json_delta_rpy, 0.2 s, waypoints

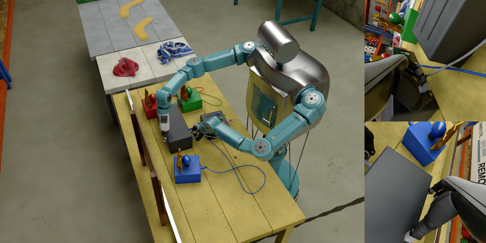R 633 -189 902, -3 -36 -93, 44 83 -34, 71, tips 15 -12 123, 15 104 124, 6 44 74. L 491 -118 831, 38 -5 -92, 14 99 0, 0, tips 18 -39 105, 20 -53 108, 7 -45 63. Base. Camera 1018 931 2159, -28 -64 -71, -89 45 -6

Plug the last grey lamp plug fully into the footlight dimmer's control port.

{"right": {"position": {"x": 0.1, "y": 0.8, "z": 1.1}, "thumb": {"thumb_x": -0.2, "thumb_y": 0.1, "thumb_z": 0.3}, "index": {"index_x": -0.6, "index_y": 0.6, "index_z": -0.1}, "middle": {"middle_x": 0.0, "middle_y": 0.2, "middle_z": 0.1}}, "left": {"rotation": {"roll": -0.5, "pitch": -0.3, "yaw": -0.1}, "grip": 0.03, "thumb": {"thumb_x": -0.5, "thumb_y": 6.6, "thumb_z": 0.5}, "index": {"index_x": -1.6, "index_y": -9.6, "index_z": -0.5}, "middle": {"middle_x": -1.0, "middle_y": 0.1, "middle_z": 8.7}}, "base": {"forward": -0.5, "left": -0.5, "turn_left": 0.0}}
